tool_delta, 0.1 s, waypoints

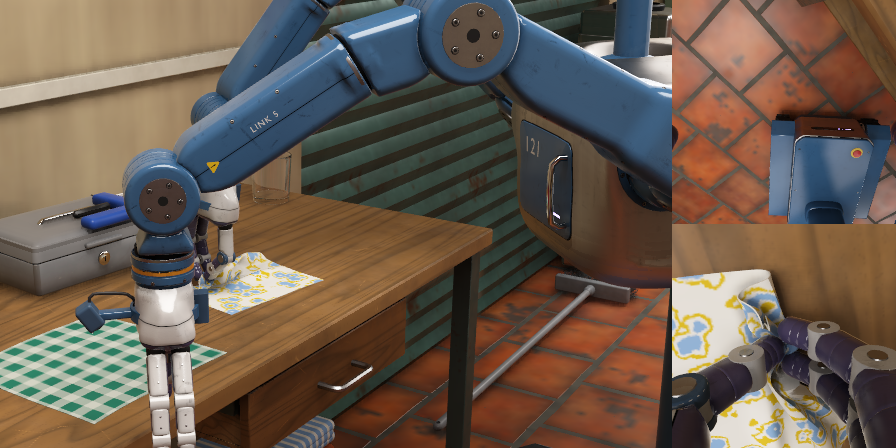R -187 534 1516, -12 99 12, -71 -17 68, 0, tips 0 -8 146, 12 5 147, -12 5 147. L -160 497 964, 0 100 0, -22 0 98, 126, tips 0 75 145, 12 -74 147, -12 -74 147. Camera 567, 0 29 96, 100 -1 0

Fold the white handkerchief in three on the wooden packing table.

R500497500500500500501t500510495i500492496m500492497 L500500500500500500500
